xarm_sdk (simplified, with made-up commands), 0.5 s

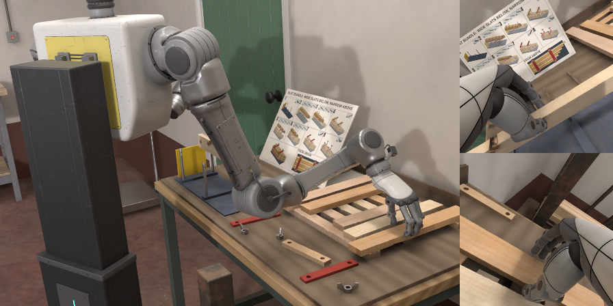R 410 -635 62, 9 -5 -99, -49 -87 0, 54, tips 13 15 134, 25 86 136, 6 86 135, -11 86 131. L 541 10 168, -6 -10 -99, -85 52 0, 13, tips 16 -35 134, 25 -64 135, 7 -64 135, -11 -63 131. Base. Camera -906 -996 716, 79 54 -31, 54 -84 -8
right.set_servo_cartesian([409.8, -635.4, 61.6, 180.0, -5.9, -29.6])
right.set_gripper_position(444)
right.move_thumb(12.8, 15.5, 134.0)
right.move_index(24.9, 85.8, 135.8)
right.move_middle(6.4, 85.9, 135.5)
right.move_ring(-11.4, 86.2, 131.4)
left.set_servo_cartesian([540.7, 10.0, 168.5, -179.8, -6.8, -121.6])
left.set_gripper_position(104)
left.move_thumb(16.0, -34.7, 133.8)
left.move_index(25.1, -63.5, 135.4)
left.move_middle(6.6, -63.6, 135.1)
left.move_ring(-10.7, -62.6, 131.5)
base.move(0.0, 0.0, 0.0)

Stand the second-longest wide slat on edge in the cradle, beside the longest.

right.set_servo_cartesian([409.5, -634.9, 47.6, 180.0, -6.0, -29.5])
right.set_gripper_position(447)
right.move_thumb(12.5, 15.5, 134.0)
right.move_index(24.9, 85.6, 135.8)
right.move_middle(6.4, 86.4, 135.5)
right.move_ring(-11.4, 86.4, 131.4)
left.set_servo_cartesian([542.7, 10.8, 104.4, -179.9, -6.7, -121.6])
left.set_gripper_position(0)
left.move_thumb(15.0, -58.8, 124.7)
left.move_index(23.2, -50.1, 130.5)
left.move_middle(6.3, -58.6, 133.1)
left.move_ring(-11.3, -58.3, 129.6)
